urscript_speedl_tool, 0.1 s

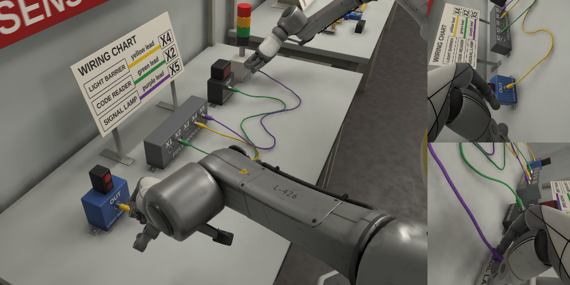R 155 688 1311, -48 84 25, -45 1 -89, 3, tips 17 37 123, 18 65 124, 7 47 80, -11 44 71. L -131 539 425, -49 87 -3, 5 0 -100, 12, tips 16 -31 122, 18 -71 124, 7 -47 80, -11 -44 71. Camera 731, 0 62 78, 100 0 0

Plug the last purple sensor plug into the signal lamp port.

speedl(in_tool([0.000, 0.000, 0.000, 0.00, 0.00, 0.00]), a=5) # right
rq_move(255) # right
set_thumb([0.001, 0.068, -0.029]) # right
set_index([0.001, -0.027, -0.037]) # right
set_middle([0.000, -0.002, -0.009]) # right
set_ring([0.000, -0.003, -0.012]) # right
speedl(in_tool([0.000, 0.000, 0.000, 0.00, 0.00, 0.00]), a=5) # left
rq_move(226) # left
set_thumb([0.000, 0.000, 0.000]) # left
set_index([0.000, 0.000, 0.000]) # left
set_middle([0.000, 0.000, 0.000]) # left
set_ring([0.000, 0.000, 0.000]) # left
